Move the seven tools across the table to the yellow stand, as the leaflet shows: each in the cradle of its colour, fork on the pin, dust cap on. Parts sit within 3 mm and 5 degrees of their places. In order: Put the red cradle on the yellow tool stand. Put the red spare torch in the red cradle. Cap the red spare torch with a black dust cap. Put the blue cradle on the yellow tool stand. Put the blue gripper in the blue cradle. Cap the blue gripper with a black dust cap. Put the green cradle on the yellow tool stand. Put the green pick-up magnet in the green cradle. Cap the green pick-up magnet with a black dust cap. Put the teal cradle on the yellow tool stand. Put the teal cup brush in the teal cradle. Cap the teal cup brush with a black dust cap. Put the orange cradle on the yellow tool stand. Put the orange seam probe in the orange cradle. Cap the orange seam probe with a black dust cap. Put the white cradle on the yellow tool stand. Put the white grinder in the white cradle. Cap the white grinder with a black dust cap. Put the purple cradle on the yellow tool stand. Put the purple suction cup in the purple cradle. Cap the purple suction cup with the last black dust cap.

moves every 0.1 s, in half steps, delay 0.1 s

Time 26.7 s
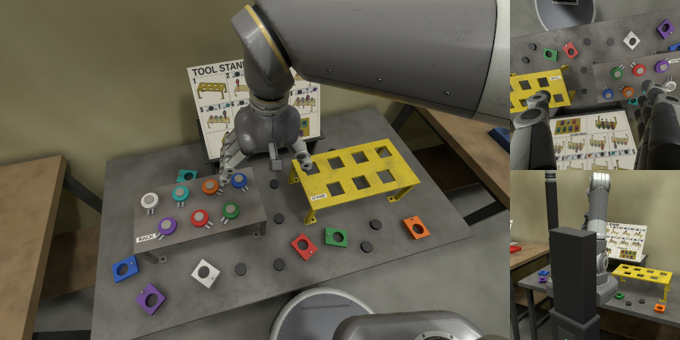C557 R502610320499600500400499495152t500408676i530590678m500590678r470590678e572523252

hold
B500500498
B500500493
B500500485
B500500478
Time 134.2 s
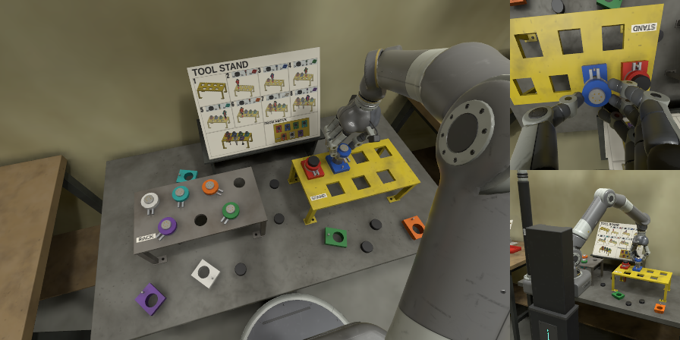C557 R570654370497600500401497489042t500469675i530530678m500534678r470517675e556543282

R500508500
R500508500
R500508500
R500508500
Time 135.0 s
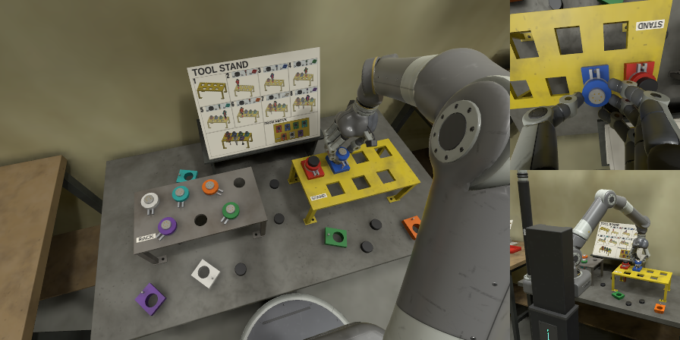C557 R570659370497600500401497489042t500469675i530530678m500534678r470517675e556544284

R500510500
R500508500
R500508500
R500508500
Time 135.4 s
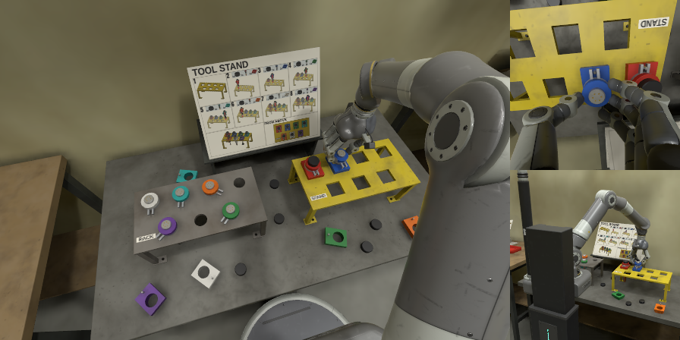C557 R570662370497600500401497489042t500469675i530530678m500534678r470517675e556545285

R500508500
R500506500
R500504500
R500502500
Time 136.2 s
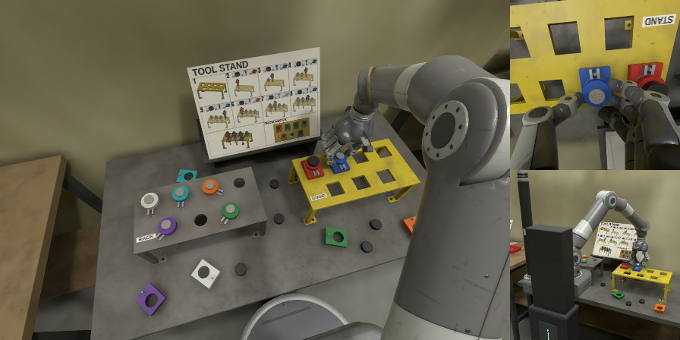C557 R570665370497600500401497489042t500469675i530530678m500534678r470517675e556546286

hold
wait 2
R500500500t500514496i500490497m500485496
Rt500505499i500497499m500495499
Rt500499500i500501500m500501500r500501500
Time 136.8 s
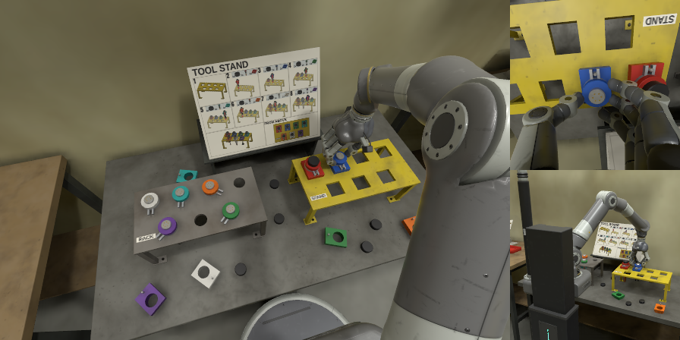C557 R570666370497600500401497489042t500469675i530530678m500534678r470517675e556546286

Rt500498500i500502500m500502500r500502500
Rt500497500i500503500m500503500r500504500
Rt500496500i500504500m500504500r500505501
Rt500489500i500511500m500510500r500518503
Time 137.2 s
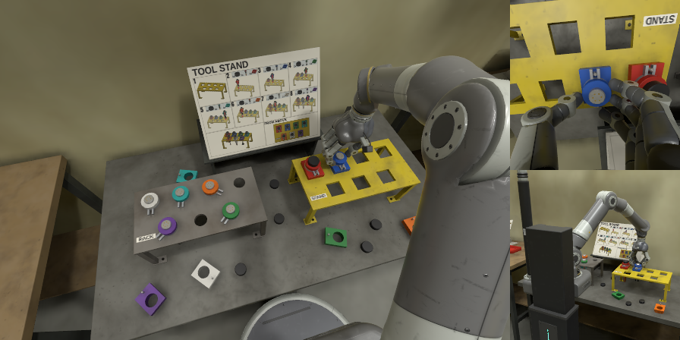C557 R570666370497600500401497489047t500467676i530532678m500537679r470519675e556546286

Ri500509500m500507500r500519503
Rt500493500i500506500m500503500r500516502
Rm500498500r500509501
hold
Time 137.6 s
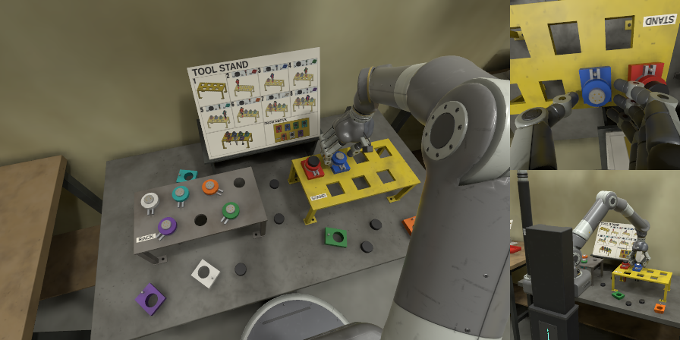C557 R570666370497600500401497489064t500458676i530541678m500544679r470537678e556546286

Rt500499500
hold
Rr500501500
hold
R501498498t500504500i500496500m500495499r500497500
R501482498i500498499m500497499
R503462497t500503500i500497500m500496500
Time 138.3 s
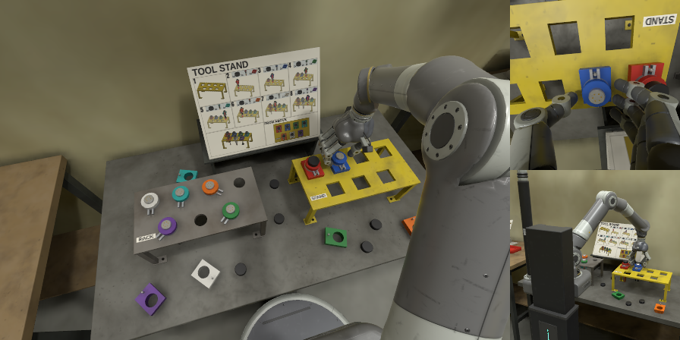C557 R570665370497600500401497489061t500457676i530541678m500541678r470541678e556546286

R512448483t500505499i500497499m500497499r500497499
R524446465t500510498i500494499m500494499r500494499
R539464445498498499500t500501500i500499500m500499500r500499500
R546488433498496499500t500498501
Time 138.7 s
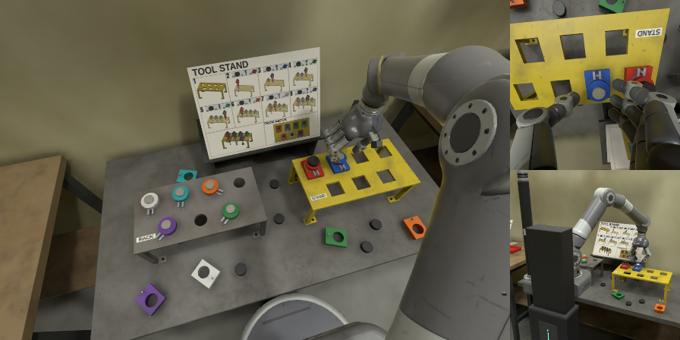C557 R573655366497600500401497489051t500463675i530537677m500537677r470537678e556541280

R550498430499496502500
R550498430499494502500r500502500
R551500428498494499500m500501500r500501500
R551502428498494499500t500499500
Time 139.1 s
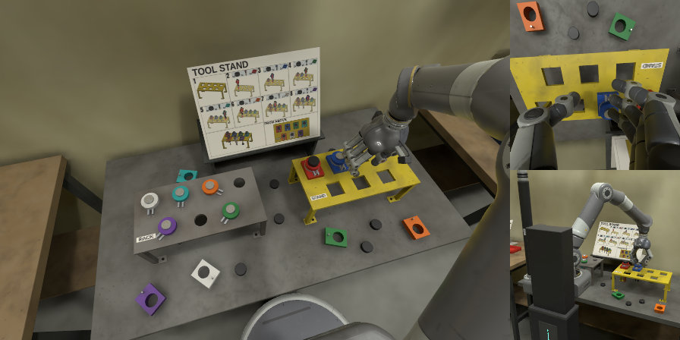C557 R584654351497600500401497485052t500461676i530537678m500537678r470537678e560534269

R550500430498494499500
R552498431498494499500
R552500431498494499500
R552506431500496500500
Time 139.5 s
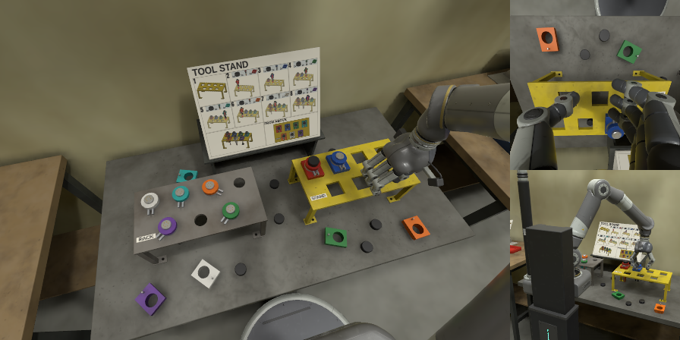C557 R595654335498600499402498480054t500461676i530537678m500537678r470537678e562530260

R546522435500496500500
R536542446
R522564468
R509580489
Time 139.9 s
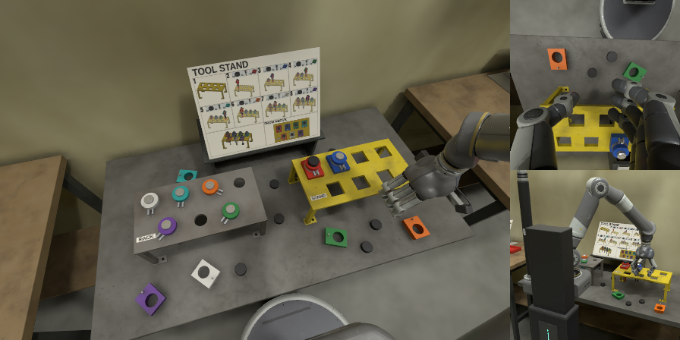C557 R604657322498600500403498477054t500460676i530537678m500537678r470537678e565528255

R500586500498500499500
R496588505
R497588507
R498586510
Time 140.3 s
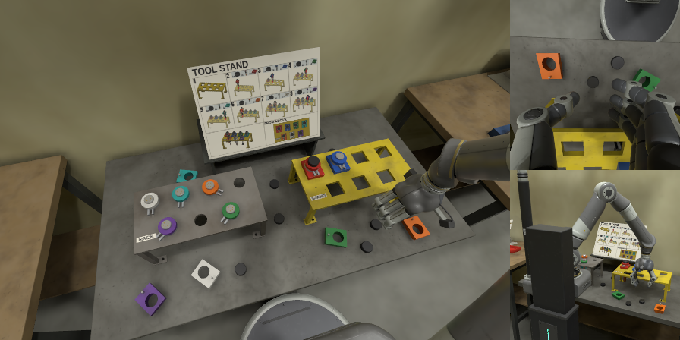C557 R606678320497600498403497477054t500460676i530537678m500537678r470537678e572535265

R498576510
R496564509
R499548508e510530533
R499534506
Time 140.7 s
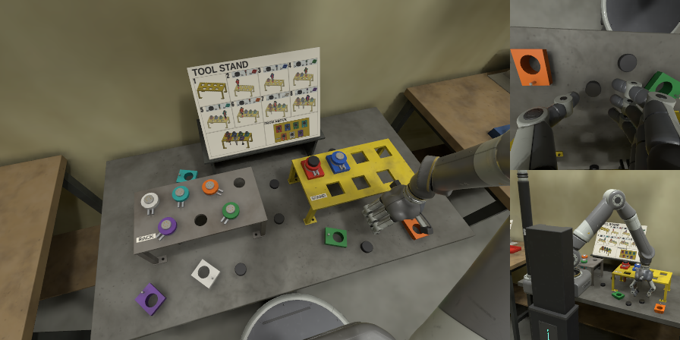C557 R606695322497600498403497477054t500460676i530537678m500537678r470537678e578544276

R500516504
R499504502
hold
hold
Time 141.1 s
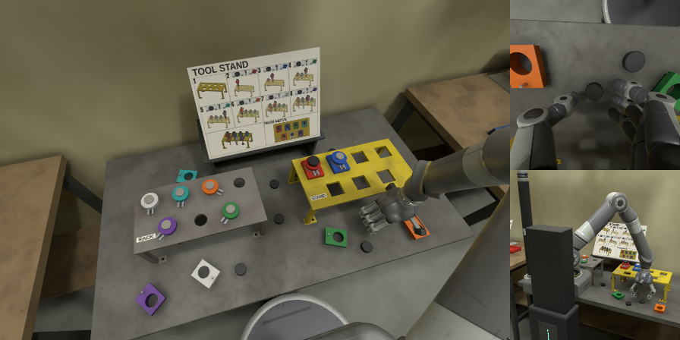C557 R606700323498600499403498477054t500460676i530537678m500537678r470537678e578547279

hold
R500500500
R500504500
R501508498502498501500
R501508498
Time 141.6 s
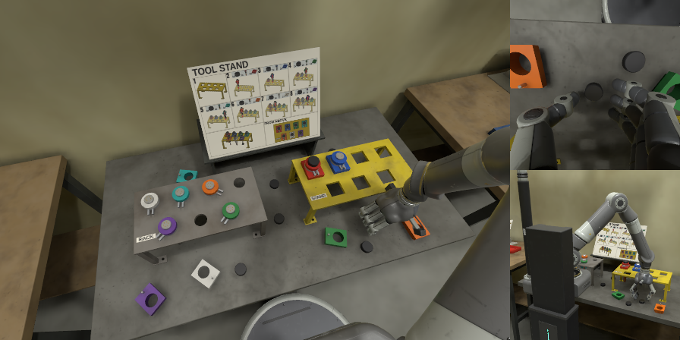C557 R606700323498600499403498477054t500460676i530537678m500537678r470537678e578547279

R501508498
R500508500
R502506501
R503506499
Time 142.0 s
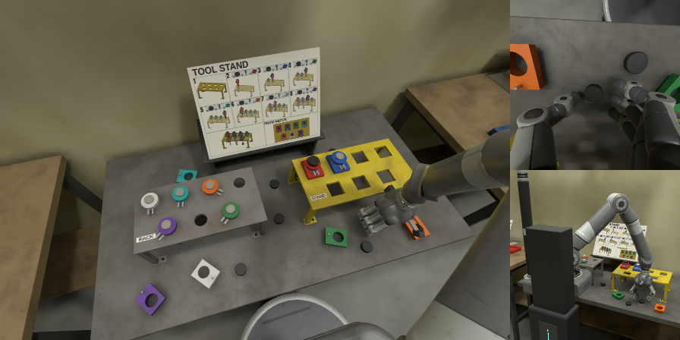C557 R606702323497600499403497476054t500460676i530537678m500537678r470537678e580548279

R501506498
R500508500
R500506500
R500504500
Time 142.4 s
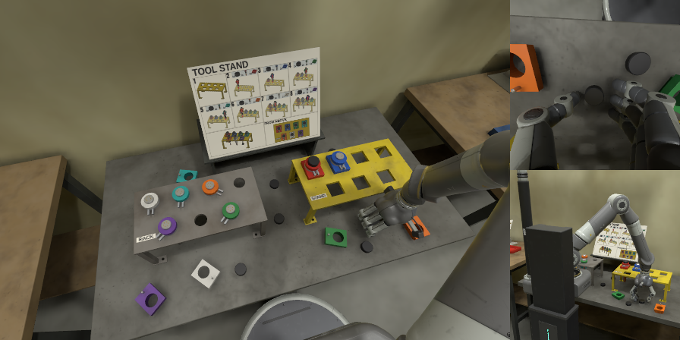C557 R606704322497600499403497476054t500460676i530537678m500537678r470537678e580549280

R501502498
R500502500
R500504500
hold
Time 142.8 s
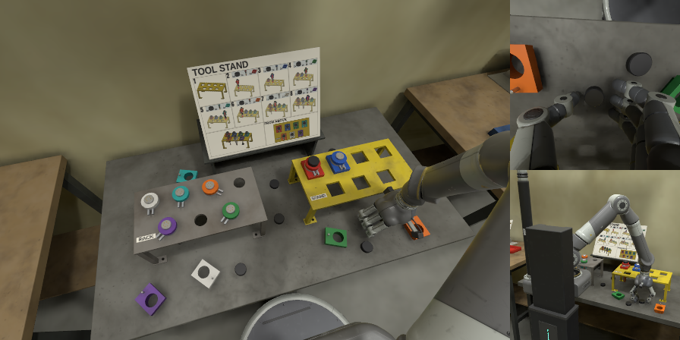C557 R606704322497600499403497476054t500460676i530537678m500537678r470537678e581550280

R500502500
R498504499
hold
R500502500
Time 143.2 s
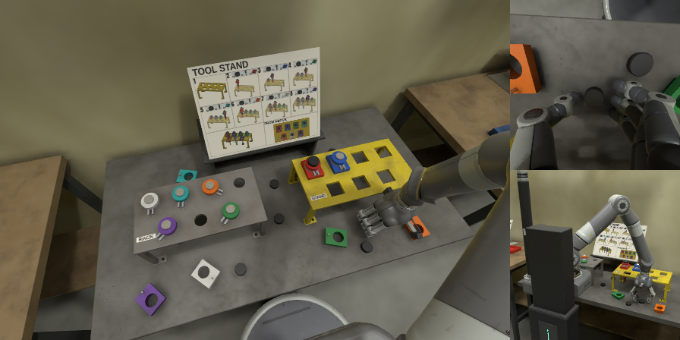C557 R606705322497600499403497476054t500460676i530537678m500537678r470537678e581550281

R500502500
hold
hold
R500500500
hold
Rt500499500
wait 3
Rt500508500i500492500m500492500r500492500
Rt500512500i500489500m500488500r500488500
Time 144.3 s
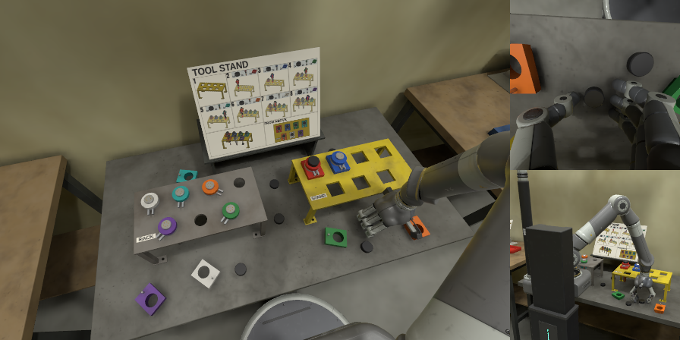C557 R606706322498600500403498476054t500460676i530537678m500537678r470537678e581550281

Rt500512500i500488500m500488500r500488500
Rt500501500i500500501m500499500r500499500
Rt500504499i500499500m500499500r500499500
Rt500506498i500498499m500497499r500498499
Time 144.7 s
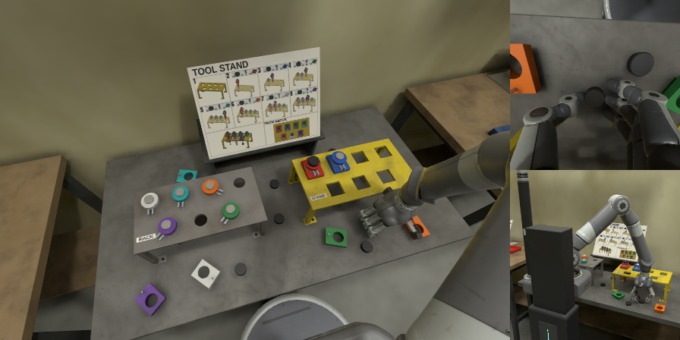C557 R606706322498600500403498476036t500469676i530528678m500529678r470527678e581550281

Rt500510498i500494499m500494499r500495499
Rt500508498
Rt500507498m500493498r500497499
Rt500507498i500498499m500491498r500497499
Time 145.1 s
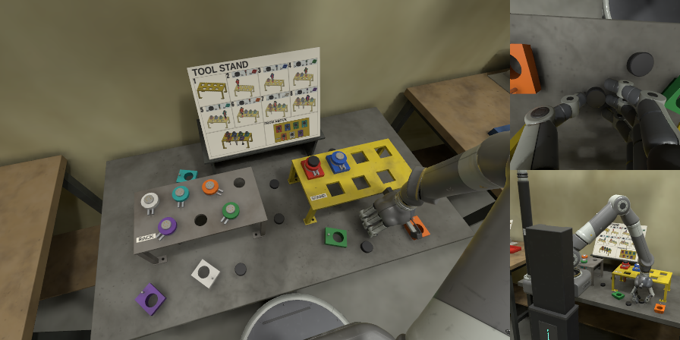C557 R606706322497600499403497476033t500473675i530523677m500529678r470524677e581550281

hold
Rr500498500
hold
R498498499
R498494499
R500490500
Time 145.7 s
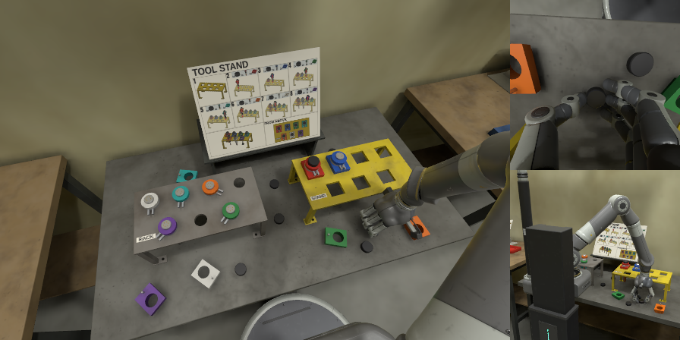C557 R606706322497600499403497476032t500474675i530522676m500529678r470521677e581550281

R500484500
R503480499
R503478499
R500480500
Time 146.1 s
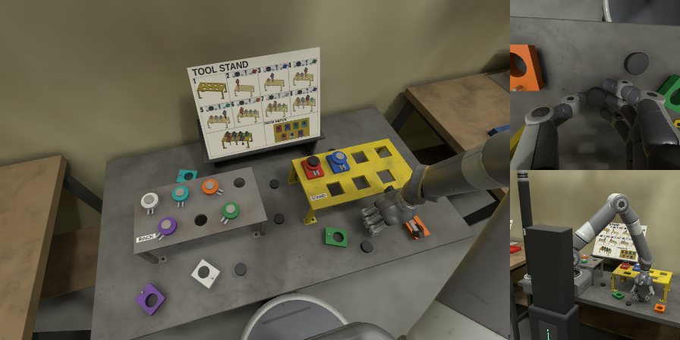C557 R606703322498600500403498476032t500474675i530522676m500529678r470521677e580548279

R500484500
R500490500
hold
hold
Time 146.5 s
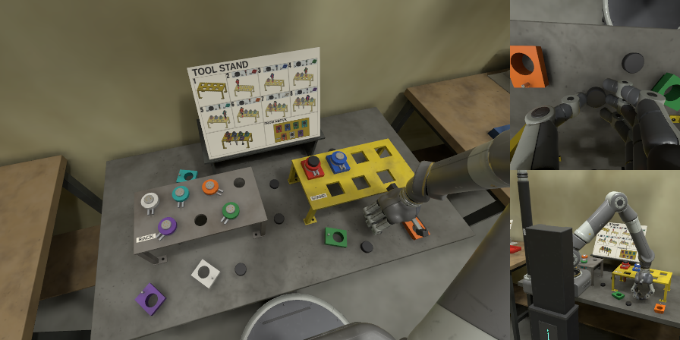C557 R606699322498600500403498476032t500474675i530522676m500529678r470521677e579546277

hold
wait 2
R501482498
R502458494
R502434490
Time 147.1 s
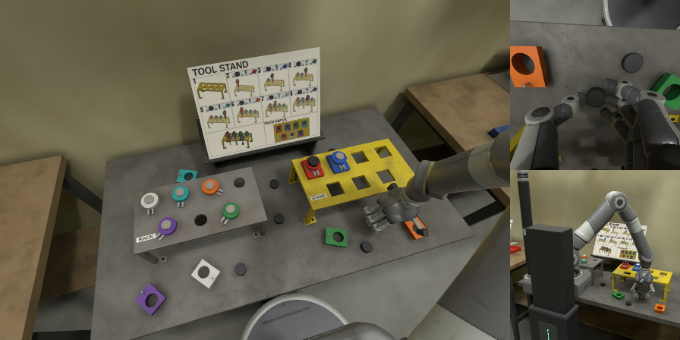C557 R606697322497600499403497476032t500474675i530522676m500529678r470521677e579545276

R498418488
R497410492
R498408495t500505499i500499500m500490497
R501410498
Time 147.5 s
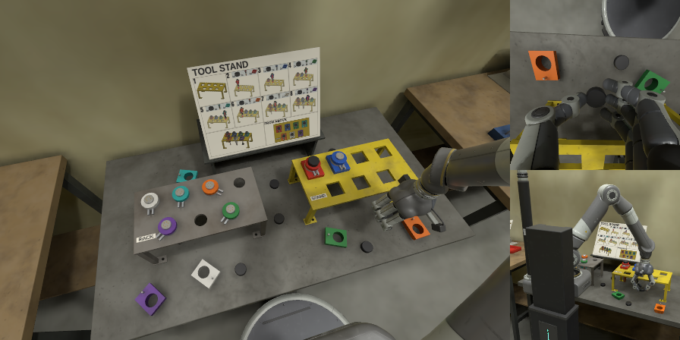C557 R606680320498600500403498476032t500474675i530522676m500529678r470521677e573535266

R501410503497500501500
R495414511
R489422521
R471444542498500504500
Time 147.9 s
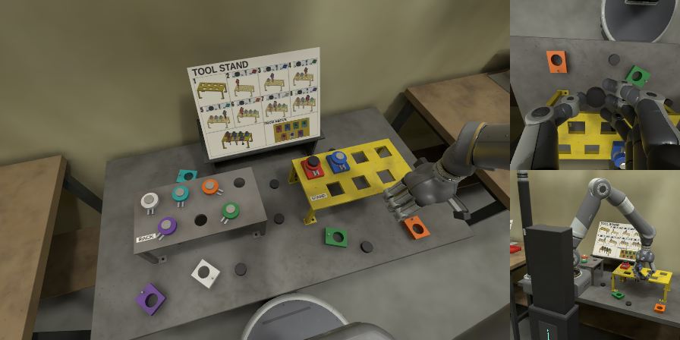C557 R606660321498600500403498476032t500473675i530521676m500528678r470521677e566528255

R453468563
R445490572498500504500
R443500571
R445502572500500504500
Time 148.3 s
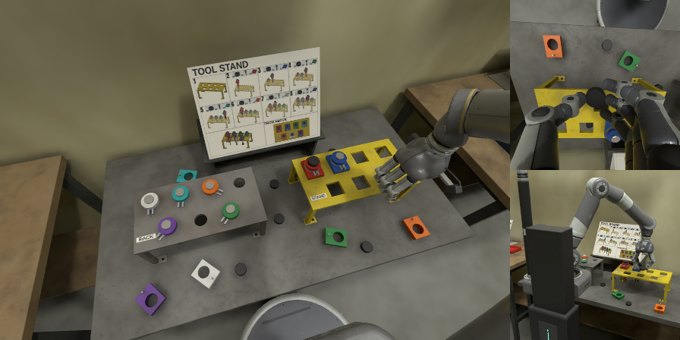C557 R597651333496600499403495477032t500473675i530521676m500528678r470521677e564529258

R446502575
R449502574501500503500
R449498572501500503500
R449498572500500504500
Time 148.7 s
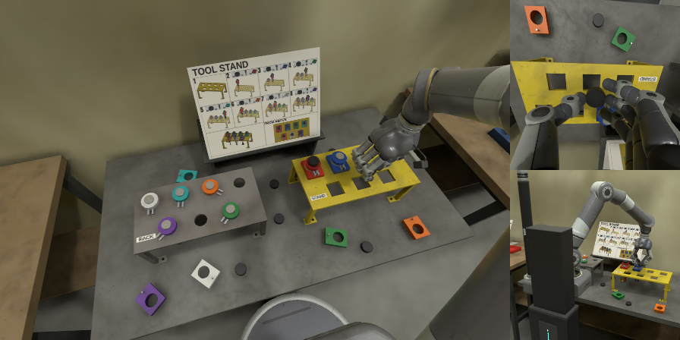C557 R585652349493600498403493477032t500473675i530521676m500528678r470521677e563534268

R449502572
R456512562501500503500e486528542
R464520548
R479526528
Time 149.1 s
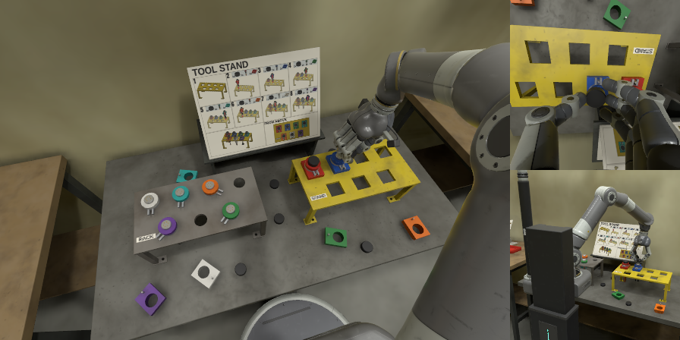C557 R573653365491600498403491477032t500473675i530521676m500528678r470521677e561541279

R493526512
R499516502
hold
hold
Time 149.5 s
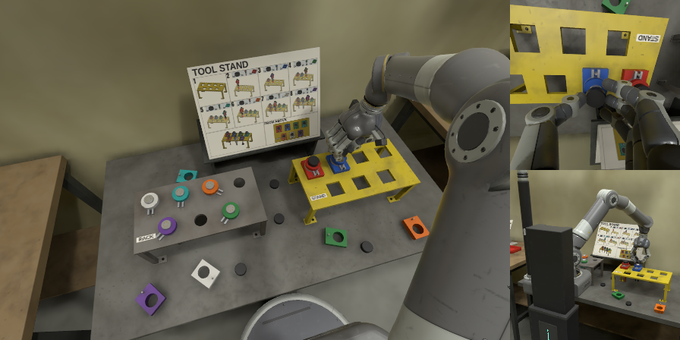C557 R571658368491600498403490477032t500473675i530521676m500528678r470521677e560544283

R500500500502500501500
hold
hold
R498502499
